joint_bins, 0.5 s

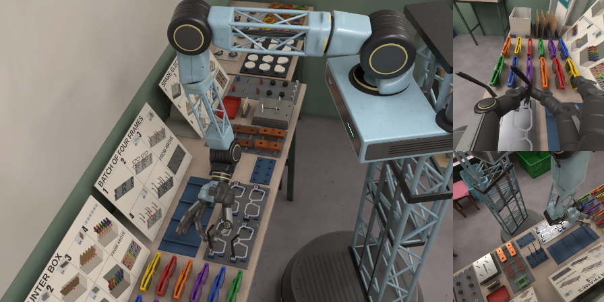R joints 13 79 0 113 -73 -58 76, 575 119 110, 30 76 -57, 93 -37 -1, 3, tips 0 -14 175, 30 95 176, 0 12 178, -30 95 176. Torso joints 858. Camera 528 1028 1390, -2 -71 -71, -99 10 -7

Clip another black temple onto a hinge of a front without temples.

128 129 128 128 130 128 126 0 128 128 128 128 128 128 128 128 128 128 128 128 128
